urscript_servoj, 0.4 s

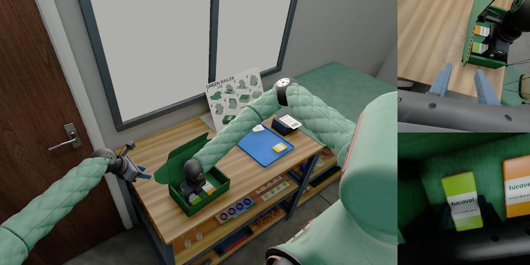R joints 88 22 -117 111 70 -65 90, 634 38 25, 11 1 -99, 9 -100 0, 49. L joints 94 60 -107 112 118 -47 -50, 719 205 221, 3 -65 -76, -100 -7 2, 40. Torso joints 759. Base. Camera 50 389 1022, 62 -41 -66, -56 -83 0
servoj([1.5341, 0.3915, -2.0341, 1.9414, 1.2241, -1.1369, 1.5740]) # right
rq_move(142) # right
servoj([1.6444, 1.0503, -1.8617, 1.9483, 2.0594, -0.8192, -0.8655]) # left
rq_move(161) # left
set_torso([0.759])
set_base([0.000, 0.000, 0.0000])

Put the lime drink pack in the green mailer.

servoj([1.5334, 0.3951, -2.0342, 1.9402, 1.2271, -1.1358, 1.5681]) # right
rq_move(110) # right
set_base([0.000, 0.000, 0.0001])
